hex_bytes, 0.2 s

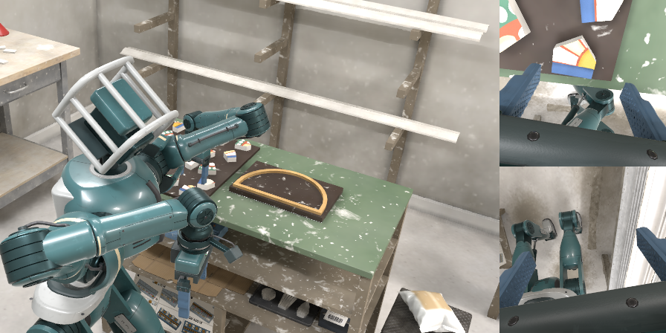R -47 828 909, 0 100 0, -21 0 -98, 110. L -111 1052 1735, 0 100 0, 85 0 -52, 87. Base. Camera 1965, 4 50 87, 100 -8 0

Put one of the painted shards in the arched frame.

800800800800800800000803804897800800800633800800800
